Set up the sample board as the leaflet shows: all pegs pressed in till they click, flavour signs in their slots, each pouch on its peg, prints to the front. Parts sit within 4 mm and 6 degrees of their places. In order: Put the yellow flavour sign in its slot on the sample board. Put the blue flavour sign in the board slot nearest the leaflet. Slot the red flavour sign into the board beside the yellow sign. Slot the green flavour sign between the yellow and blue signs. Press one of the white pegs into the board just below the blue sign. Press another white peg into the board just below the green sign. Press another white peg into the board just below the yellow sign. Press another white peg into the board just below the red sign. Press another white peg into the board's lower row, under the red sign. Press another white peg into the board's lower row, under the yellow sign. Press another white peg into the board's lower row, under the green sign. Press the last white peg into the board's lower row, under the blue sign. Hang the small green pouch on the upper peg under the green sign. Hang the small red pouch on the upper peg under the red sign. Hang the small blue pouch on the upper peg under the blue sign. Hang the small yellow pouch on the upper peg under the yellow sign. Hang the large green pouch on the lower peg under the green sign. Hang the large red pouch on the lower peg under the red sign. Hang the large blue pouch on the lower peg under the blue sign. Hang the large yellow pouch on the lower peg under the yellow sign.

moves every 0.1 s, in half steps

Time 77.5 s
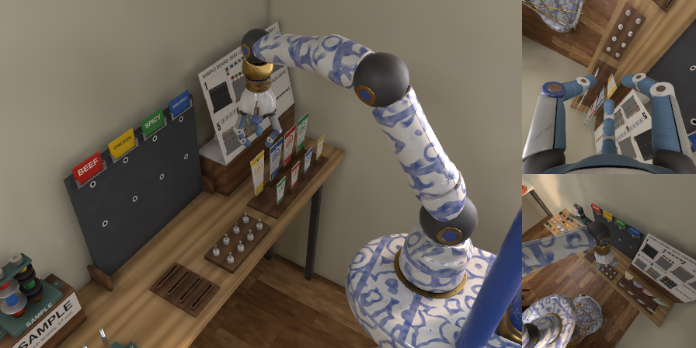C541 R495687494500600500416500554043t500471647i526515647m475515646e550609436

R500590500
R499590502
R501592503t500501500
R502592501
R502592501e468526509
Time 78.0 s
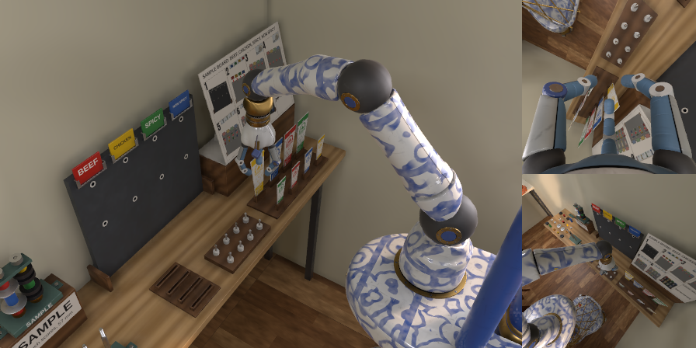C541 R495711495500600500416500554041t500472647i525514647m475515646e544614438

R501592503
R499592504i499500500m500499500
R499592502
R502592501
R500592500
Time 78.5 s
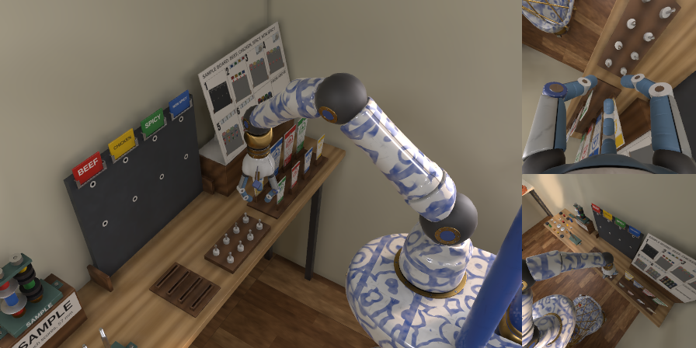C541 R495736495500600500416500554040t500472647i524514647m475514646e535623443

R499590502t500501500i500499500
R499582502i499499500m501500500
R502570501
R502552501
R500536500
